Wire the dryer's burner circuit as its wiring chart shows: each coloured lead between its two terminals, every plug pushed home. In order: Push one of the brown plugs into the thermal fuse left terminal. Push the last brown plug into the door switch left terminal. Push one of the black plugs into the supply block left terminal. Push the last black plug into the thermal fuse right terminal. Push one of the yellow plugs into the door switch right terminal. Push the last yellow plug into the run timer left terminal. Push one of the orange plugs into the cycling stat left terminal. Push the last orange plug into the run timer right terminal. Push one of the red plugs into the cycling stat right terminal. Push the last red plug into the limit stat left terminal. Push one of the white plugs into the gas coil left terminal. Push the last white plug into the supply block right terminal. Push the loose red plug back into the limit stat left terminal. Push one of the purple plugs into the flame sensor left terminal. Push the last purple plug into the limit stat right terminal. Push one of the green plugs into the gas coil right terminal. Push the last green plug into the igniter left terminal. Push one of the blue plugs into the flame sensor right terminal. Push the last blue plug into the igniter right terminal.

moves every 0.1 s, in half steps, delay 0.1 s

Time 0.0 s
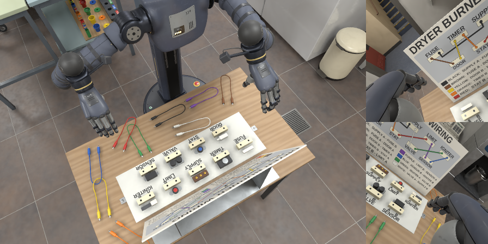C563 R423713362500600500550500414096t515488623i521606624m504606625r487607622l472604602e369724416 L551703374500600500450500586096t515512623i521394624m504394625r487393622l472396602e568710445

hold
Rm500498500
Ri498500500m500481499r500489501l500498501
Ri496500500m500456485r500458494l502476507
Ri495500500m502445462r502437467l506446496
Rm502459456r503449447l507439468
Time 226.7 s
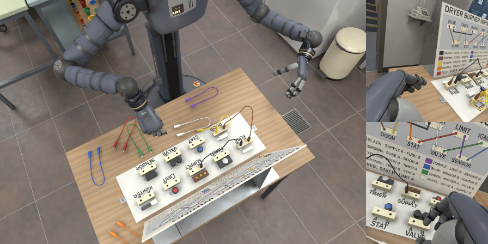C563 R469743367528595514535504406010t515529624i515565625m507543574r490540566l479539559e375714418 L593749420424559473473509596096t515512623i521394624m504394625r487393622l472396602e582744519

R510506506496502506500t501502500i500498500
R522512514495504513500t501507498i501493498m500500499r500500499l500500499
R535518519492506520500t500503499i500497499m500501500r499500500l501500500
R543524521490506525500t500499500i500501500l500500501
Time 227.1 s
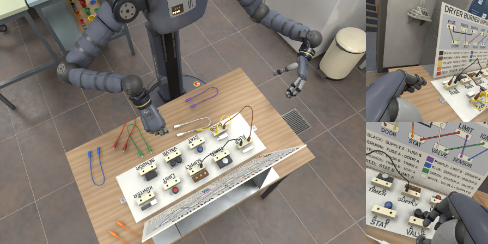C563 R472745369520598510532503405003t515533623i516560624m507543573r490540566l479539559e381718415 L593749420424559473473509596096t515512623i521394624m504394625r487393622l472396602e582744519

R548528521489506528500i499503501r500500501l500500501
R548528521489508528500t500497501
R546530522489508528500
R547530524490506529500
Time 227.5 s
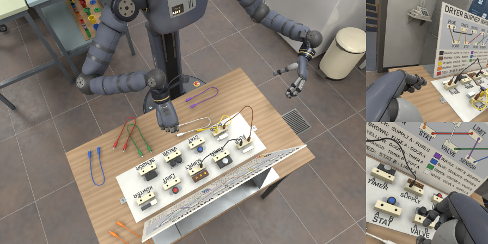C563 R481751373500600501526501404009t515530624i515564625m507544574r490540566l479539560e399729409 L593749419424559473473509596096t515512623i521394624m504394625r487393622l472396602e582744519

R547530524490506529500
R549532523489506528500
R551532522488506526500
R552534522488506526500
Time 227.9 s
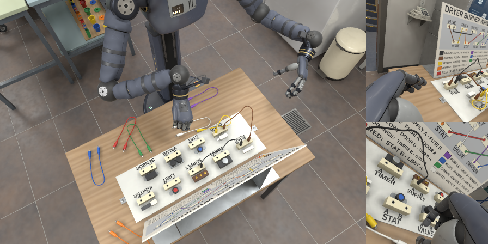C563 R491758378480598494522498402009t515530624i515564625m507544574r490540566l479539560e418735406 L593749419424559473473509596096t515512623i521394624m504394625r487393622l472396602e582744519

R553538519490506525500
R555542514491506522500e591542536
R553546513492506521500e589558566
R546546513492506521500e578544560
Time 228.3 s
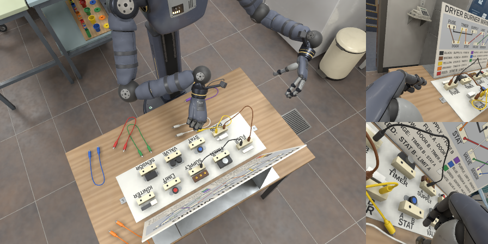C563 R503768381460591489517495402009t515530624i515564625m507544574r490540566l479539560e438743413 L593749419424559473473509596096t515512623i521394624m504394625r487393622l472396602e582744519

R531538509493502514500
R516532501496500506500
R506530499
R504524500500502500500
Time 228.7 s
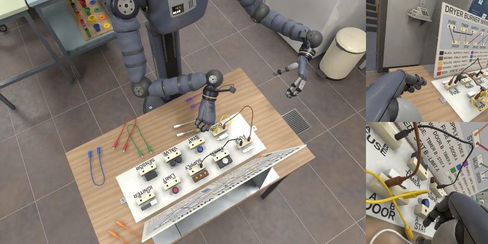C563 R507774381456589487517494402009t515530624i515564625m507544574r490540566l479539560e444746417 L593749419424559473473509596096t515512623i521394624m504394625r487393622l472396602e582744519

R504516500498500501500
R504510500
R502506499500500500500
hold
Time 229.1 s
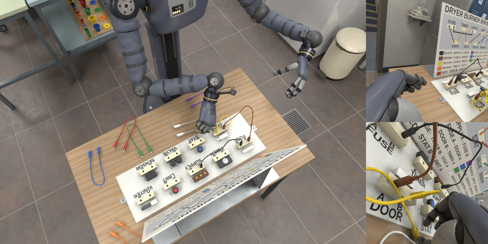C563 R507777381455588486517493402009t515530624i515564625m507544574r490540566l479539560e445747418 L594749420424559473473509596096t515512623i521394624m504394625r487393622l472396602e582744519

hold
hold
R498504501
R498510501
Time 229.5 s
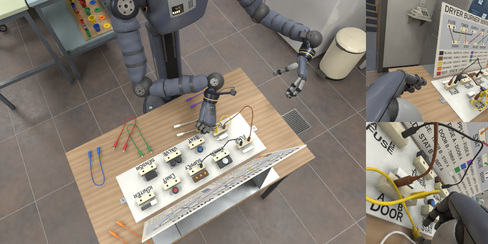C563 R507777381455588486517493402009t515530624i515564625m507544574r490540566l479539560e445747418 L593749420424559473473509596096t515512623i521394624m504394625r487393622l472396602e582744519

R498514501
R500512500
R501510502
R501508502
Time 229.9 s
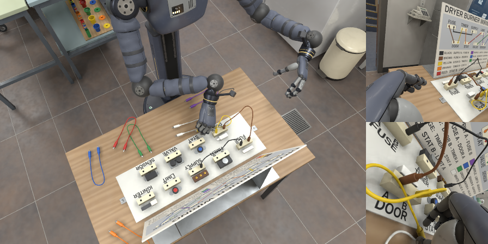C563 R507779381455588486517493402009t515530624i515564625m507544574r490540566l479539560e444747419 L593749419424559473473509596096t515512623i521394624m504394625r487393622l472396602e582744519

hold
hold
Rt500504500i500497500
Rt500505500i501496500
Rt500505500
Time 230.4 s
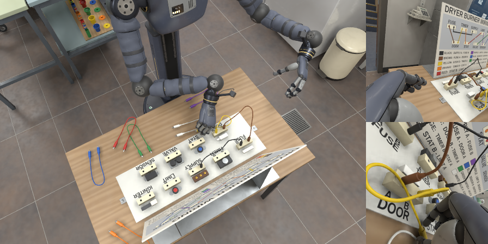C563 R507780382455588486517493402007t515531624i515563625m507544574r490540566l479539560e445747419 L593749420424559473473509596096t515512623i521394624m504394625r487393622l472396602e582744519

Rt500504500i501495500
Rt500504500i501494500
Rt500504500
Rt499500500i501492499
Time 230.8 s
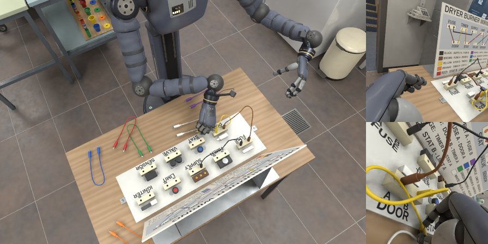C563 R507780381455588486517493402001t515536624i516561626m507544574r490540566l479539560e445747419 L593749420424559473473509596096t515512623i521394624m504394625r487393622l472396602e582744519

Rt500502499i501494498r500500499
Rt501507498i502490497m500500498r500500497l500500498
Rt502510497i502490497m500500497l501500497
Rt501510497m500500497r500500497
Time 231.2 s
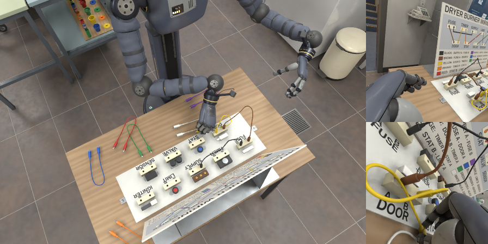C563 R507780381455588486517493402000t515536624i516559626m507544573r490540565l478539559e445747419 L593749420424559473473509596096t515512623i521394624m504394625r487393622l472396602e582744519

Ri501490497m500500497r500500497l501501497
Rm500500497r500500497
Rm500500497r500500497l500500498
Rm500500497r500500497l500500498
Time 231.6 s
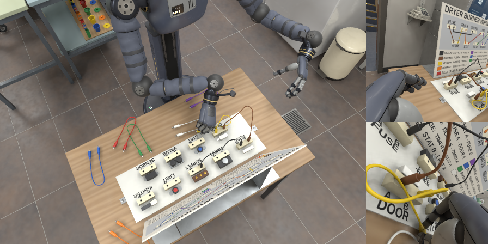C563 R507780382455588486517493402000t515537624i516559626m507544568r490540560l479540555e445747419 L593749420424559473473509596096t515512623i521394624m504394625r487393622l472396602e582744519

hold
Rm500500497r500501497l500501498
R498502501
R495494503
R490482503m500500497r499501499l500501498
R483468497500502491500t501508498i501491497m500501498l500501499
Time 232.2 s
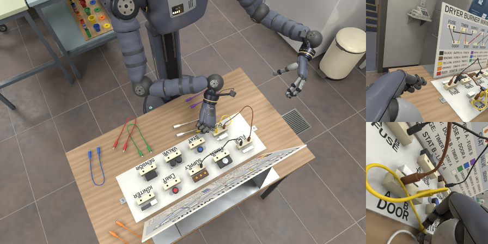C563 R507779382455588486517493402000t515537624i516558626m507544565r490541557l479541552e444747419 L593749419424559473473509596096t515512623i521394624m504394625r487393622l472396602e582744519

R477462493499504483500t501505499i501494498m500500499
R472462491500506476500i501495498m500500502r500500502l500499502
R472464491499506470500t501506498m500499503
R472466489498506468500m500499503r500500503l501499502
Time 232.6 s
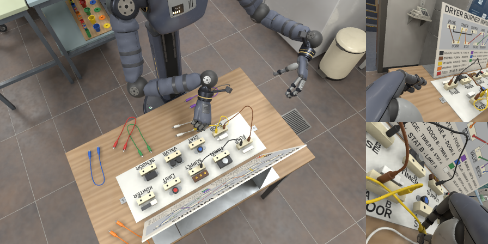C563 R502771381468594487512491401001t515536625i516558626m507545565r490542558l478541552e435748419 L593749420424559473473509596096t515512623i521394624m504394625r487393622l472396602e582744519

R479468488499506470500
R487470486499508470500
R492474484499508470500e467498505
R494476483497506470500
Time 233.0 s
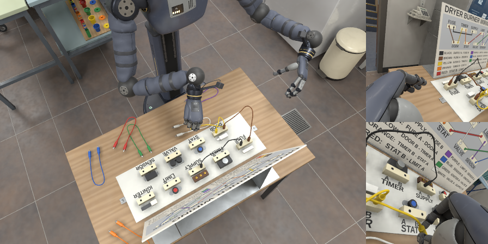C563 R499765378490599487505487401000t515536624i516559626m507544567r490542560l479540554e427748420 L593749420424559473473509596096t515512623i521394624m504394625r487393622l472396602e582743519

R494476483497506470500
R493476486498506468500
R494476487498508468500
R496478487499508470500
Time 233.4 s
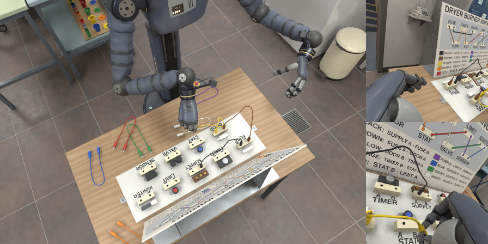C563 R499760374512598485497485401000t515536624i516559626m507544567r490542560l479540554e420749423 L593749419424559473473509596096t515512623i521394624m504394625r487393622l472396602e582743519

R500480487499506470500
R514490482498506468500
R529502477498506468500
R536508474499506470500
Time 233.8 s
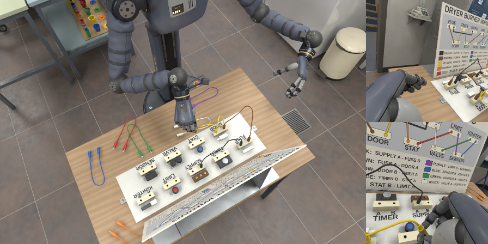C563 R501756371533593483489486402000t515536624i516558626m507544567r490542560l479540554e418750427 L593749420424559473473509596096t515512623i521394624m504394625r487393622l472396602e582743519

R538506473498506468500
R539506475498508468500e513510514
R537506476498508468500t502507498i501494498l500500501
R536506474498506468500t502506498i501495499
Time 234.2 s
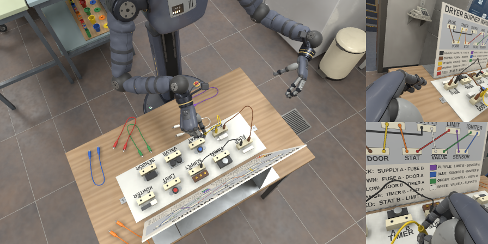C563 R512757364555581479480489403000t515536624i516558626m507544567r490542560l479540554e421752430 L593749420424559473473509596096t515512623i521394624m504394625r487393622l472396602e582744519

R536506474499506470500t502507498i501494499
R537508476498506477500t502508498i501493498r500500499l500500499
R538512477499504483500t502509498i501492498m500501499r500500498
R538520477t501506498i500495498
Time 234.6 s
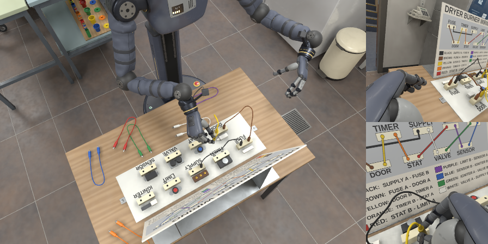C563 R519759360567571477475492403000t515536624i516558626m507544567r490542560l478540554e427754433 L593749420424559473473509596096t515512623i521394624m504394625r487393622l472396602e582743519

R535526476m499500500r501500500
R533526480r500500501l501500501
R527522483t502506499m500499502
R519520489
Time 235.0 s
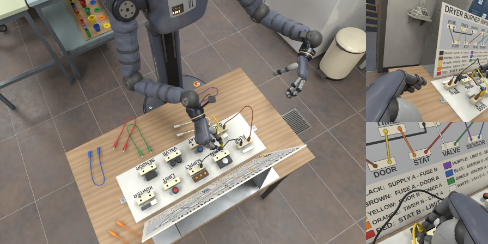C563 R527764355569569477475492403000t515536624i516558626m506544567r490542559l479540554e434754432 L593749419424559473473509596096t515512623i521394624m504394625r487393622l472396602e582743519

R512516492e506498495
R506512495
R505510496
R504508498
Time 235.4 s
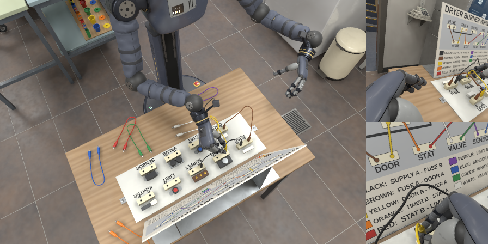C563 R529767353568569476475492404000t515536625i516559626m507543568r490542560l479540554e435754431 L593749420424559473473509596096t515512623i521394624m504394625r487393622l472396602e582743519

R504504498499500498500
R502502499
hold
hold
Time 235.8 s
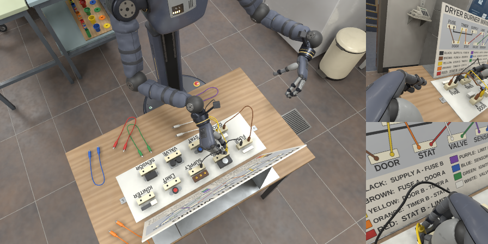C563 R530768353569568476475492404000t515536625i516559626m507543568r490542560l479540554e436754431 L593749420424559473473509596096t515512623i521394624m504394625r487393622l472396602e582743519

hold
hold
hold
hold
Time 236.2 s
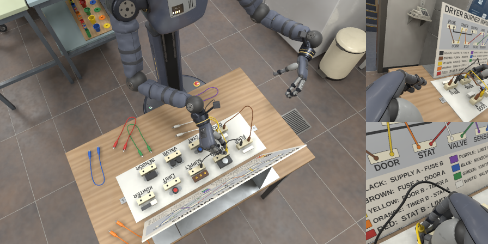C563 R530768353569568476475492404000t515536625i516559626m507543568r490542560l479540554e436754431 L593749420424559473473509596096t515512623i521394624m504394625r487393622l472396602e582744519

hold
hold
R499502498507500501500
R496504497514500502500
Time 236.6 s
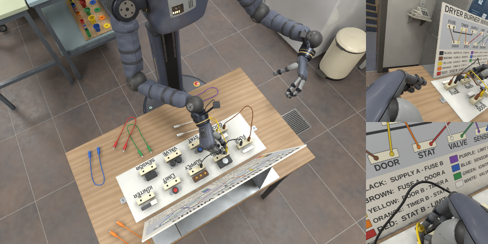C563 R530768353569569477475493404000t515536625i516559626m507543568r490542560l479540554e436754431 L593749420424559473473509596096t515512623i521394624m504394625r487393622l472396602e582744519

R498504496517500503500
R499504498515500504500
R500504500510500502500
R500506500
